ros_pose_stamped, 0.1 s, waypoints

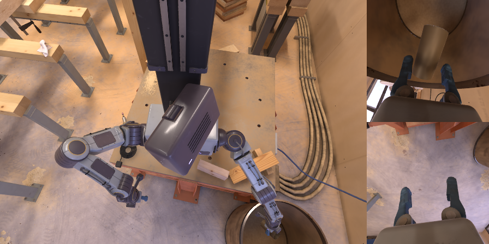R 291 -200 813, 0 0 -100, 0 100 0, 72. L 381 547 510, 31 30 -90, -65 76 2, 58. Base. Camera 344 39 1766, -45 -5 -89, -8 100 -1
right_pose: {position: {x: 0.2911, y: -0.1996, z: 0.8132}, orientation: {x: 0.000, y: -1.000, z: 0.000, w: 0.000}}
right_gripper: {position: 0.0720}
left_pose: {position: {x: 0.3806, y: 0.5472, z: 0.5100}, orientation: {x: -0.335, y: 0.916, z: 0.087, w: 0.204}}
left_gripper: {position: 0.0576}
base: {forward: 0.0000, left: 0.0000, turn_left: 0.000}

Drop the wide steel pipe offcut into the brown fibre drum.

right_pose: {position: {x: 0.2916, y: -0.1989, z: 0.8130}, orientation: {x: 0.000, y: -1.000, z: 0.000, w: 0.000}}
left_pose: {position: {x: 0.3810, y: 0.5468, z: 0.5109}, orientation: {x: -0.333, y: 0.917, z: 0.087, w: 0.202}}
left_gripper: {position: 0.0720}
base: {forward: 0.0000, left: 0.0005, turn_left: 0.000}
